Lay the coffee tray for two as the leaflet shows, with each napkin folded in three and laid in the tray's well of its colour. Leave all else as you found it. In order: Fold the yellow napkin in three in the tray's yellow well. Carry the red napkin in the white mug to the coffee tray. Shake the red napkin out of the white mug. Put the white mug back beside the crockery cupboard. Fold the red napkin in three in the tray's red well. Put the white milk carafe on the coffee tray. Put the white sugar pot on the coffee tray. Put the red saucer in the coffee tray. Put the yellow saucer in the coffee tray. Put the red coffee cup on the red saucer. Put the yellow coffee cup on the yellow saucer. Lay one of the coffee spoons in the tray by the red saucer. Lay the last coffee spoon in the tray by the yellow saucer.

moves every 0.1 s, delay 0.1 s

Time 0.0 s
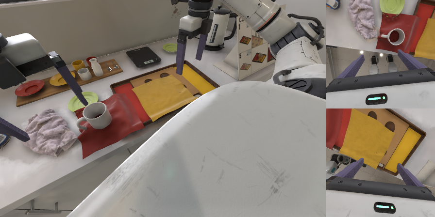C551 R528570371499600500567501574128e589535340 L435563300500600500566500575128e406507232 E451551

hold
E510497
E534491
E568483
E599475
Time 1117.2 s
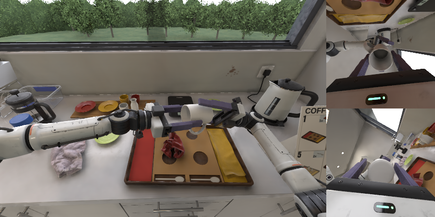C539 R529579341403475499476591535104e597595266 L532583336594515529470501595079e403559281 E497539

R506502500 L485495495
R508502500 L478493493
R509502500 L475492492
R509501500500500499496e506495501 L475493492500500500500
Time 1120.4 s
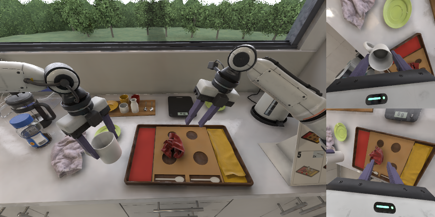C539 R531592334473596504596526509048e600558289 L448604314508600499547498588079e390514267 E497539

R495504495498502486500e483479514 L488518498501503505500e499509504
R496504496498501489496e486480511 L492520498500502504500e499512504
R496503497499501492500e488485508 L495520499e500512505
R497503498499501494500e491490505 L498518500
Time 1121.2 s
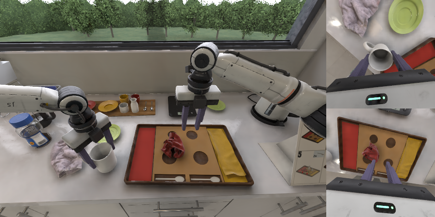C539 R528595332499600502600501505040e591546295 L443618314500600499550500587079e390520270 E497539

L500499500
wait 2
L500500500
L500501500
L500502500
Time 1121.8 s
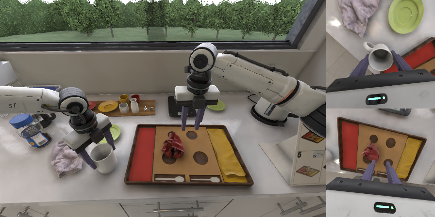C539 R528595332499600501600501505040e591546295 L443619314500600499550500587079e390520270 E497539

L500502500
L500502500
L500502500e498507500
L500502500e496510500
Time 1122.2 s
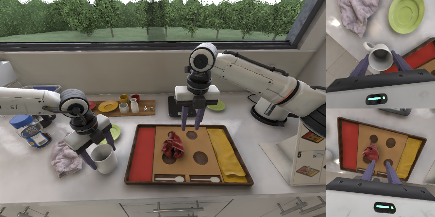C539 R528595332499600501600501505040e591546295 L443620314500600499550500587079e390522270 E497539

L500502500e497508500
L500502500
L500502500
L500499500
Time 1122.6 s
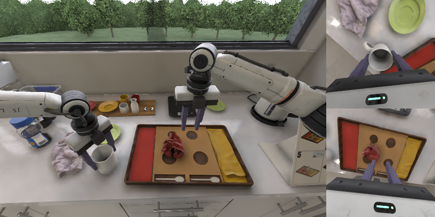C539 R527592337499600501600501505040e590543300 L442618320500600500550500587079e388521277 E497539

hold
hold
R500499500
hold
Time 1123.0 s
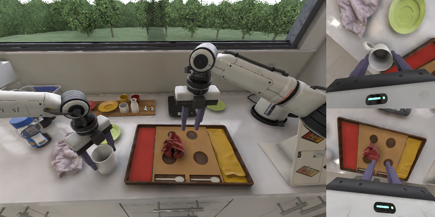C539 R528595332499600501600501505040e591546295 L443621314500600499550500587079e389524270 E497539

hold
L500500500500500500522
hold
hold
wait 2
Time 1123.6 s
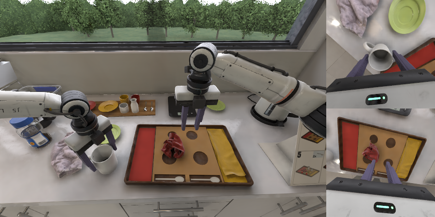C539 R527592337499600501600501505040e590543300 L442618320500600499550500587101e388521277 E497539

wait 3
L500496500
Re501494500 L500491500
L500483500
R501500500e503493499 L500477500
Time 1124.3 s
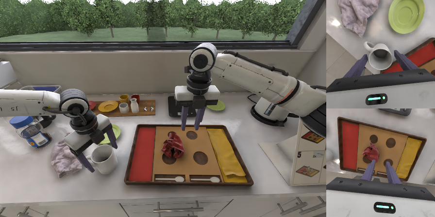C539 R528595332499600501600501505040e591545295 L443618314500600499550500587101e388522269 E497539

R500501500e501495500 L501474499
R500501502e500498500 L503475500500500500494
R499502502 L507481501500496496500
R499502503 L512486503499493492487
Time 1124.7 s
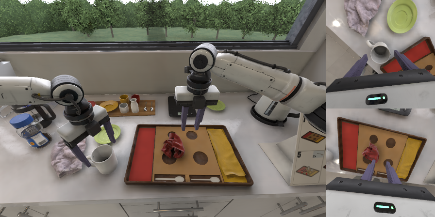C539 R527592338499600501600501505040e590540300 L443604320501600500550500587101e386515273 E497539

R498503504 L515492503499491490500
R497502505 L517495503499489489491
R498502505 L519496504499489488500
R498502505 L519496505499489488496
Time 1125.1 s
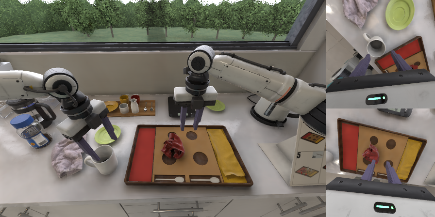C539 R527597334499600501600501505040e590545295 L451605315517599500535494593079e385521266 E497539

R497503505 L519495504499489488500
R497503506 L519496504499490488492
R497503507 L520498505499490488500
R497504507 L522500506499489488492
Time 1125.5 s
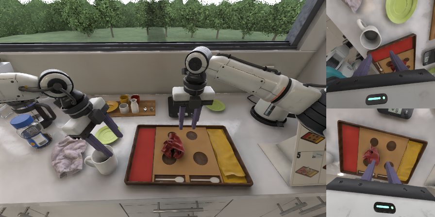C539 R525598336499600501600501505040e588545296 L460603317534594502518491598067e383525264 E497539

R497505507 L522504507499489488500
R496505508 L523507507499489488497
R496505508 L524508508500489488500e500509502
R496506508 L524509508500490488491e501509503
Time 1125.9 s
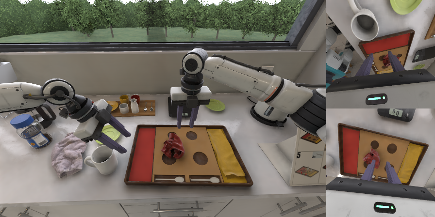C539 R523597345499600501600501505040e584543303 L469602326549587508500491600056e382526271 E497539

R496506508 L523510508499490488500
R495506509 L523510509499489488492
R496506509 L523509509500489488500
R496506509 L523508509500489488496
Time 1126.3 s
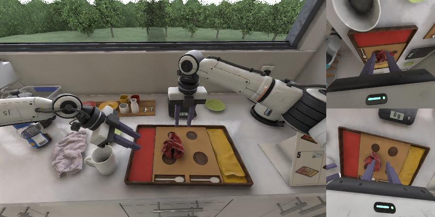C539 R521600349499600501600501505040e580543303 L479606330562577516483494598039e383531273 E497539

R496506509 L523508509499490489500
R496505508 L521507508499491490496
R497504506 L514505506500493492500
R498502504 L509503503500496495500
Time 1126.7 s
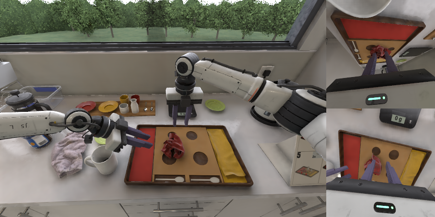C539 R520602353499600501600501505040e577544304 L489609333571567524468499595031e385536276 E497539

L504502501500498498500
hold
R500500500
hold
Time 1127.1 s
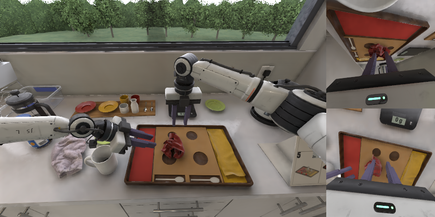C539 R520606348499600501600501505040e577547299 L491613328572564527465500594031e386539270 E497539

R499501500500500500496
R497503500500501500500
R494505501500501500492
R490510502500502500500
R486514503500504500488
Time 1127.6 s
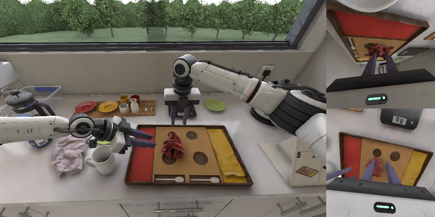C539 R517604354499600501600501504032e574545305 L490610334572564526465500594031e385536277 E497539

R484517504500504500500
R485518504500504500500
R490519502
R495519501
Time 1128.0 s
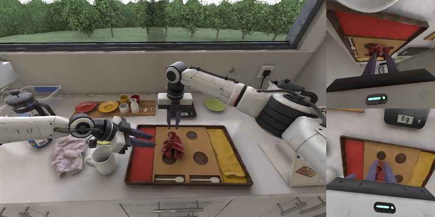C539 R512615350499600501600501498024e568552300 L491613328572564527465500594031e386539270 E497539

R499519501
R499518501e500506499
R499518500e500505499 Le501498501
R500517500
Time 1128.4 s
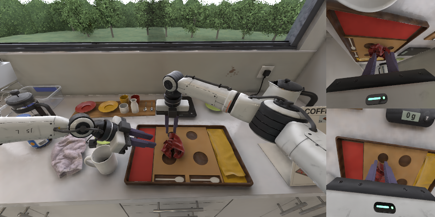C539 R510620355499600501600501498024e566552305 L490610334572564526465500594031e385536277 E497539

R500513500
R500508500
R500503500
hold
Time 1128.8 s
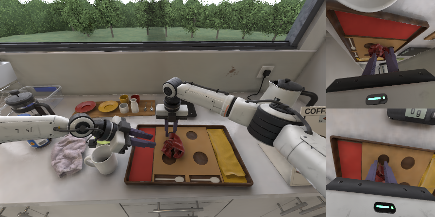C539 R511628350499600501600501498024e567557299 L491613328572564527465500594031e386538271 E497539

hold
R500500500500500500476
hold
hold
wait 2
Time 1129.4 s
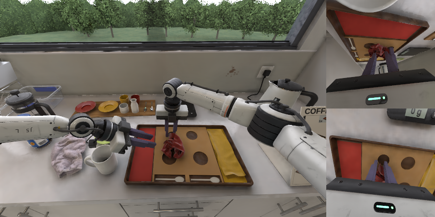C539 R511628350499600501600501498003e567557299 L491613328572564527465500594031e387538271 E497539

hold
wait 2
R501496500
R502490499
R503480499
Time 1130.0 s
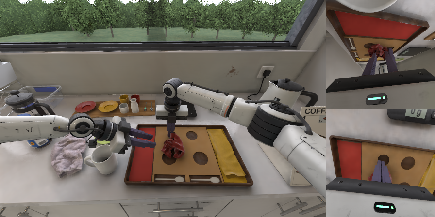C539 R511627350499600501600501498001e568556299 L491613328572564527465500594031e387538271 E497539

R503472498
R504467497
R504467497
R504465497501499500500
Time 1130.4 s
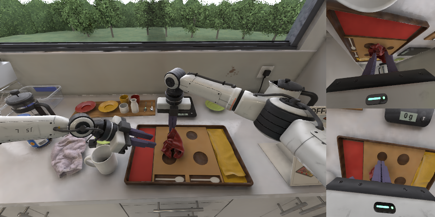C539 R513614349499600502600501498001e571550300 L491613328572564527465500594031e386538271 E497539

R505465496502498500500e511482500
R506465496505497500500e515482499
R506466496507496500500e517484498
R506466495507496501500e518485497
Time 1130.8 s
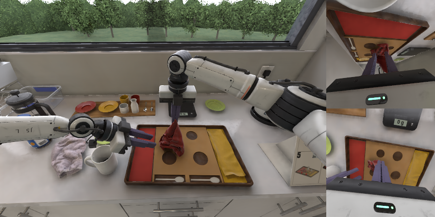C539 R515599347499600508600501502001e577543299 L491613328572564527465500594031e386539270 E497539

R507466494507495501500
R507465494508495501500
R506466494508495500500
R506466495507495500500
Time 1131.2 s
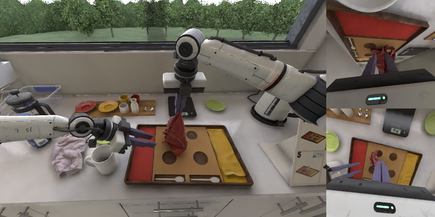C539 R517580350496598520600502509001e584533303 L490610334572564526466500594031e385535277 E497539

R506466495507495501500
R506467494507496501500
R506471494507496500500
R504479497505497500500
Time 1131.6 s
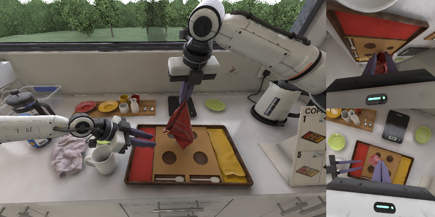C539 R520568342493595531599502516001e590531295 L491613328572564527465500594031e386538270 E497539

R502487498503498500500e505491497
R502494499
hold
hold
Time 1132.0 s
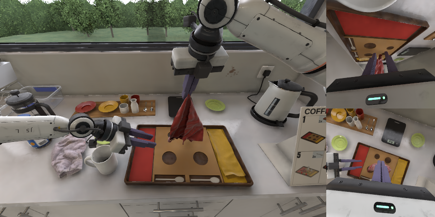C539 R522564341493594535598501519001e591529294 L491613328572564527465500594031e387539271 E497539

hold
hold
hold
hold
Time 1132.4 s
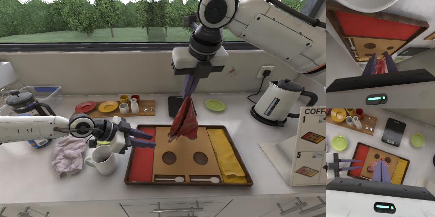C539 R522564341493594534598501518001e591529294 L491613328572564527465500594031e387539271 E497539

hold
hold
hold
hold
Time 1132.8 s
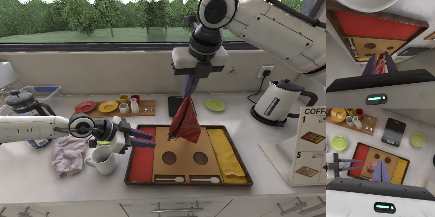C539 R522564341493594534598501518001e591529294 L491613328572564527465500594031e387539271 E497539

hold
hold
hold
hold
